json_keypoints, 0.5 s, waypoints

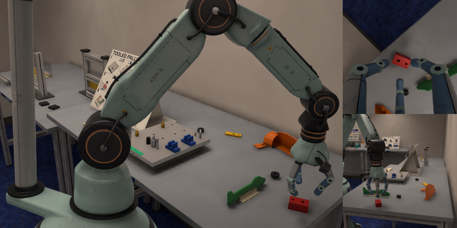R 248 -442 73, 1 -1 -100, 6 100 -1, 54, tips 0 -35 146, 31 17 146, -30 17 146. Base. Camera -623 -450 612, 84 39 -38, 43 -90 1
{"arm": {"points": [246.6, -441.4, 193.1, 245.3, -479.1, 73.4, 249.8, -405.6, 72.8], "thumb": [0.0, -34.6, 146.2], "index": [30.6, 17.2, 146.4], "middle": [-30.1, 17.4, 146.1]}, "base": [0.0, 0.0, 0.000]}

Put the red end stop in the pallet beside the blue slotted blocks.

{"arm": {"points": [249.2, -450.2, 180.9, 249.9, -486.8, 60.8, 247.7, -412.9, 61.0], "thumb": [0.0, -34.4, 145.7], "index": [31.4, 17.9, 146.1], "middle": [-31.3, 17.4, 145.9]}, "base": [0.2, 0.4, 0.000]}
